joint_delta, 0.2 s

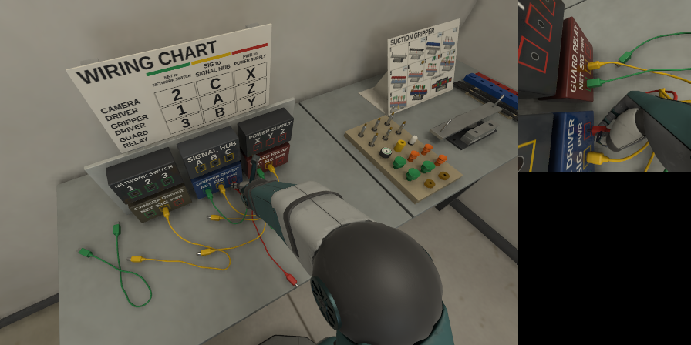R joints -84 39 101 5 128, 107 658 49, -40 80 -45, 62 -12 -77, 0, tips 14 38 124, 16 59 125, 7 45 63. Torso joints 598. Base. Head 63 53. Camera -26 239 692, 28 54 -80, 89 -45 0

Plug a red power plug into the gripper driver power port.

R500500500499500500t503519492i503481492m500500500 B500500500
